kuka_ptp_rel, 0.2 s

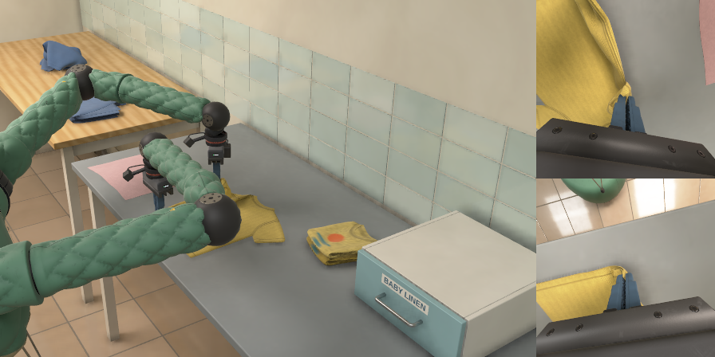R joints 98 2 -92 104 97 -86 84, 550 280 45, 0 0 -100, -30 95 0, 3. L joints 116 58 -112 107 102 -86 32, 743 351 92, -1 0 -100, 25 97 0, 4. Torso joints 463. Base. Camera 364 -1455 1020, 26 85 -45, 96 -29 1

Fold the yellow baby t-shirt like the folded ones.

R: PTP_REL {A1 -0.09, A2 0.50, A3 0.04, A4 0.26, A5 -0.05, A6 -0.42, A7 -0.07}
R: GRIP(5.5)
L: PTP_REL {A1 -0.34, A2 -1.06, A3 0.50, A4 -0.11, A5 0.02, A6 0.49, A7 0.47}
L: GRIP(5.6)
